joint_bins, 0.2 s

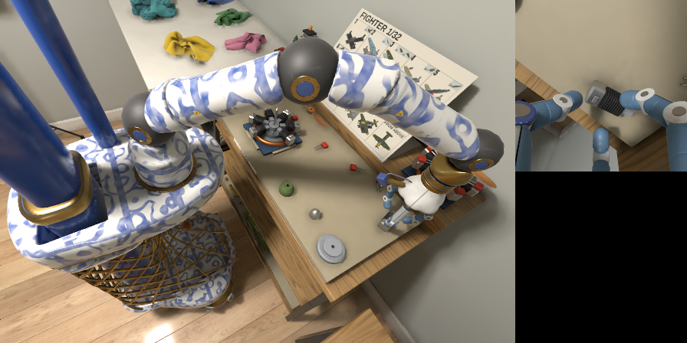R joints 39 53 -1 57 0 70 -54, 531 -385 921, 0 0 -100, 97 24 0, 44, tips 0 -30 147, 26 15 147, -26 15 146. Torso joints 518. Base. Camera 37 -445 1451, 35 49 -80, 88 -47 10

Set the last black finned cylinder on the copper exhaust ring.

128 130 128 129 128 126 126 78 128 128 128 128 128 128 128 128 128 128 128 128 128
